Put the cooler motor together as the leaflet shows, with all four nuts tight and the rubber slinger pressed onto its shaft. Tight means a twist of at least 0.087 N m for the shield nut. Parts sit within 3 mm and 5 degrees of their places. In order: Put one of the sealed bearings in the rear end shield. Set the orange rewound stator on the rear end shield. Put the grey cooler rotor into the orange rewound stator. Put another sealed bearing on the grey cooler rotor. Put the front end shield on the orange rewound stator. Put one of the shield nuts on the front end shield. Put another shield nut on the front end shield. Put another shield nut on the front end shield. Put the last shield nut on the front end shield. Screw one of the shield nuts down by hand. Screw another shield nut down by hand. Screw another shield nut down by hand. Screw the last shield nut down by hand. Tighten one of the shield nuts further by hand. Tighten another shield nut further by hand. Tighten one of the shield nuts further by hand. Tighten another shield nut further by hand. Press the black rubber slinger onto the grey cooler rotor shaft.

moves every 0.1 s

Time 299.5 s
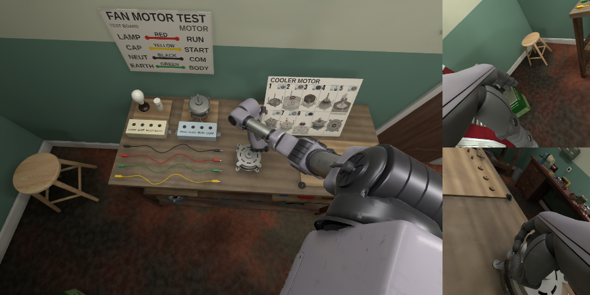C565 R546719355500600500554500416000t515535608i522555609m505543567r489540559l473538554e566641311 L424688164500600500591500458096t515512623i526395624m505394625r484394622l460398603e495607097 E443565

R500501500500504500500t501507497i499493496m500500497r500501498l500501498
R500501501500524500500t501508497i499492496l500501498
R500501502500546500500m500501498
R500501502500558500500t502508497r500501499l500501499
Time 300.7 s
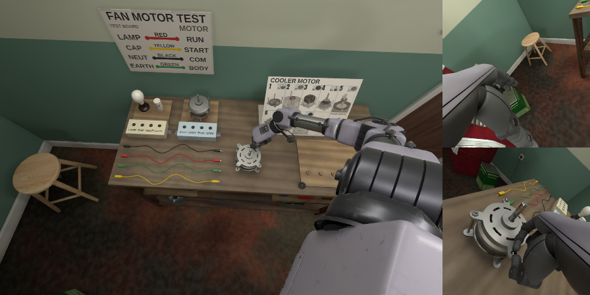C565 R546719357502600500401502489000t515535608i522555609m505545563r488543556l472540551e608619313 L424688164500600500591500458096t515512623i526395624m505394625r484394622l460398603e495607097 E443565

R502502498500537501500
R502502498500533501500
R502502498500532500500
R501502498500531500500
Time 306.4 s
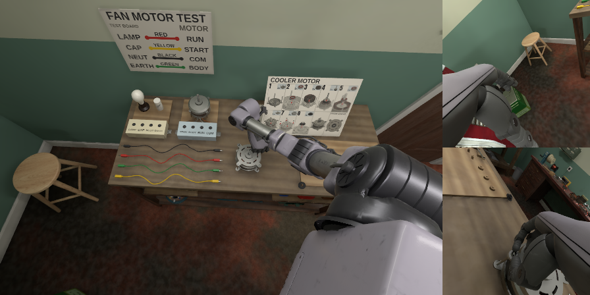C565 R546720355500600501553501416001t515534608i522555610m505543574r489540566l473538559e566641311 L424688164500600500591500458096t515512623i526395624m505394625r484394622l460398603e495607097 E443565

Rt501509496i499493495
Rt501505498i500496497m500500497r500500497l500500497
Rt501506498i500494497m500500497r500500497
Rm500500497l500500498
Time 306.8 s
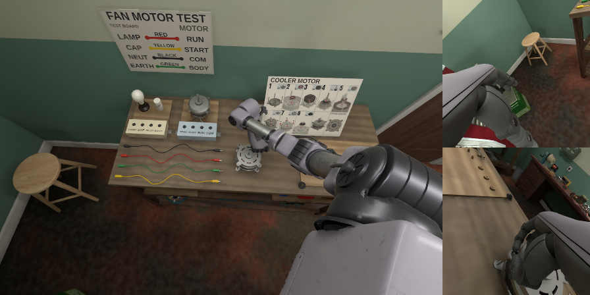C565 R546720355500600501553501416000t515535608i522555609m505544570r489540562l473538556e566641311 L424688164500600500591500458096t515512623i526395624m505394625r484394622l460398603e495607097 E443565

Rm500500497r500500497l500500498
hold
Rt501505498m500500497r500501497l500501498
R500501500500505500500
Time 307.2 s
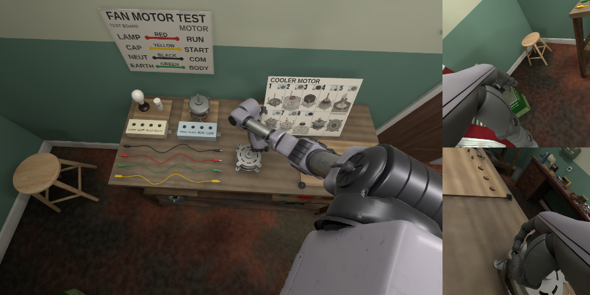C565 R546720355500600501553501415000t515535608i522555610m505544566r488541558l473538554e566641311 L424688164500600500591500458096t515512623i526395624m505394625r484394622l460398603e495607097 E443565

R499501501500526500500m500500497r500501498l500501498
R499501501500548500500
R499501502500558501500t501507497i499493496m500501498r500501499l500501498
R500501502500560501500
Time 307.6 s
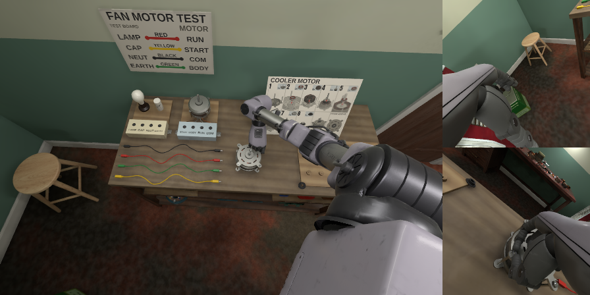C565 R546720356501600501500501400000t515536608i522555609m505544564r488542557l473539552e574636316 L424688164500600500591500458096t515512623i526395624m505394625r484394622l460398603e495607097 E443565

R500500502499561501500t501507497i499492495m500501499r500501499l500501499
R501500502499560501500t501507497i499493496r500501499
R501501502500560501500
R502502501500558501500t502508497
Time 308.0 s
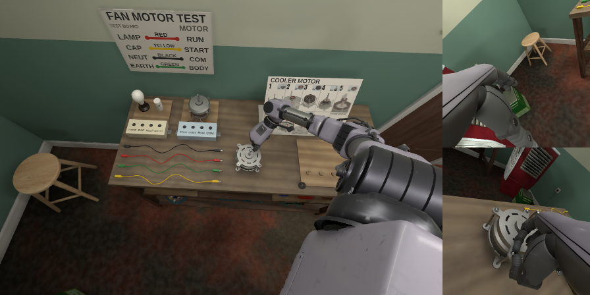C565 R545720357502600500416501445000t514536607i522554608m505545563r488543556l472540551e595626317 L424688164500600500591500458096t515512623i526395624m505394625r484394622l460398603e495607097 E443565

R503501501500556501500
R503502500500551500500
R503502499500544501500
R502502498501538501500
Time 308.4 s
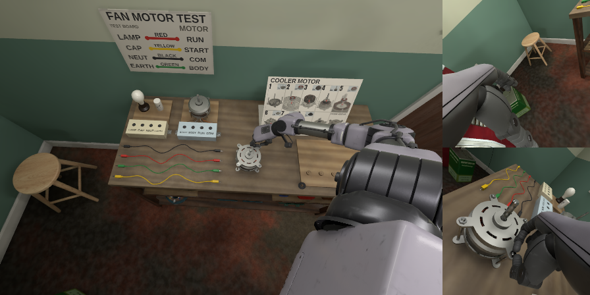C565 R546719358501600499401501513000t514536608i521552607m505545563r488543556l472540551e610619311 L424688164500600500591500458096t515512623i526395624m505394625r484394622l460398603e495607097 E443565

R502503498501534501500
R501503498500531501500
R501503497500531501500
R501502497501532500500
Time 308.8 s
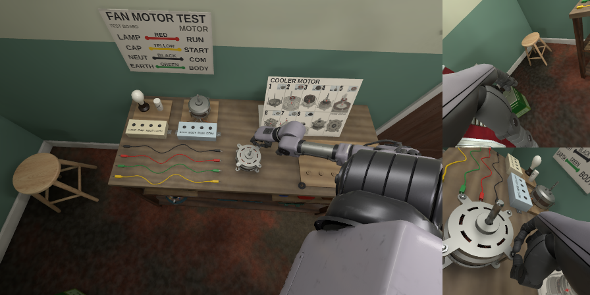C565 R547719358500600499417501556000t513537608i521552607m505545563r488543556l472540551e614624299 L424688164500600500591500458096t515512623i526395624m505394625r484394622l460398603e495607097 E443565

R501502497501532500500
R500503496501534500500t504508497i500494498
R500503496500540500500
R500503496501545501500
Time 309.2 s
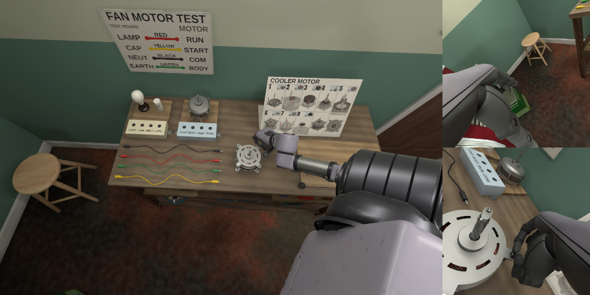C565 R548719358500600498457502590000t512539608i521551607m505545563r488543556l472540551e611631288 L424688164500600500591500458096t515512623i526395624m505394625r484394622l460398603e495607097 E443565

R500503496501551500500
R499503495501557500500
R498503495501559500500t504506497i499494498
R497502496500561500500
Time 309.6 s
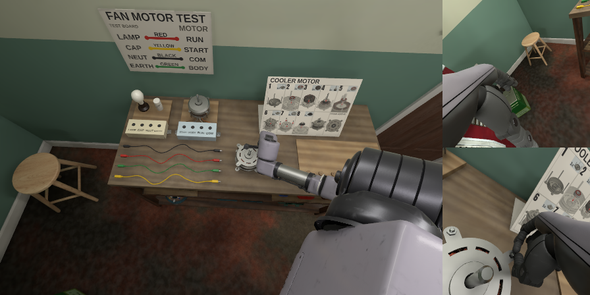C565 R548719357499600500537501593000t512540607i521551607m505545563r488543556l472540551e598641280 L424688164500600500591500458096t515512623i526395624m505394625r484394622l460398603e495607097 E443565

R497502496500560500500
R496503497500560500500
R495503497500559499500
R495502498499559499500t505503499i500497499r500500501
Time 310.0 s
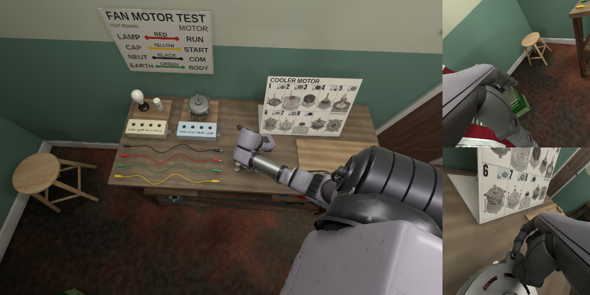C565 R548719355499600501595501531000t511540606i521550607m505545563r488543556l472540551e578648286 L424688164500600500591500458096t515512623i526395624m505394625r484394622l460398603e495607098 E443565

R494500499499543499500t505501500i500499500m500500502r500499502l500500501
R495498500t505496501i501505502m500499506r500499505l500499504
R498498500500491500500t504491502i501510502m500499509r500496507l500500506
R500499502500468500500t503491502i501510502m500500506r500498508l501498507
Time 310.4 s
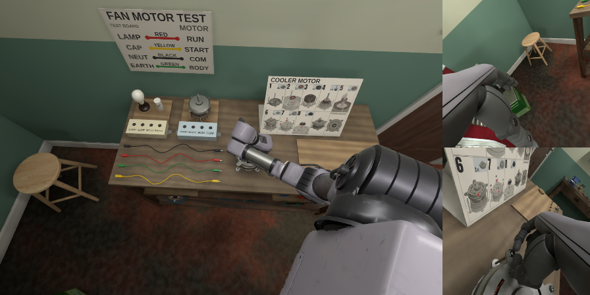C565 R547719355499600500598501518000t515536607i522557609m505544570r489540562l473539556e572648291 L424688164500600500591500458096t515512623i526395624m505394625r484394622l460398603e495607097 E443565

R502500503500456500500t502493501i501508501m500500506
R502501501500453500500i500503501
R501502500501452500500t500499500i500501500
R501503501501452500500t500503500i500499500
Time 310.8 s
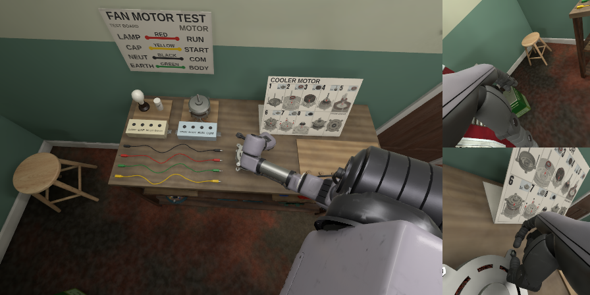C565 R548719356500600500565500576007t516531608i522562610m505544574r489540566l473538559e584647282 L424688164500600500591500458096t515512623i526395624m505394625r484394622l460398603e495607097 E443565

R500502501500466500500t500507500i500496500
R500501501500484501500t500506500i500495500
Ri500495500
hold
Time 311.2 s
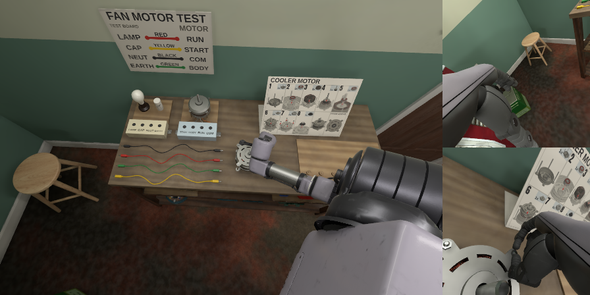C565 R547720356499600500546501589000t515536608i522559610m505544574r489540566l473538559e592644280 L424688164500600500591500458096t515512623i526395624m505394625r484394622l460398603e495607097 E443565

R501501499t500499499i500497498
Rt501504497i500493496m500500497r500500498l500500498
Rt501507496i499490494r500500497
Ri499492496m500500497l500500497
